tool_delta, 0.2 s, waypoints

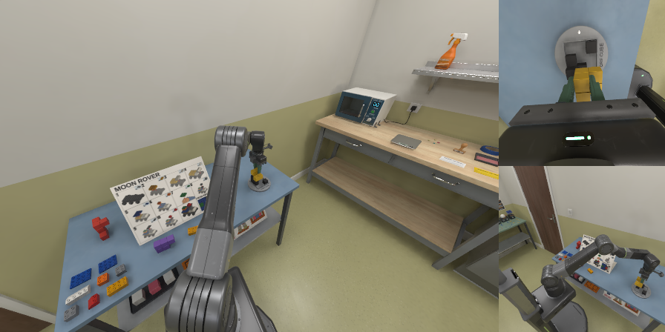R 49 650 811, 0 100 0, 59 0 -80, 26. Base. Camera 777, 0 61 80, 100 0 0

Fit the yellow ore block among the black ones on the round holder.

R514500502500499499474 B500500500
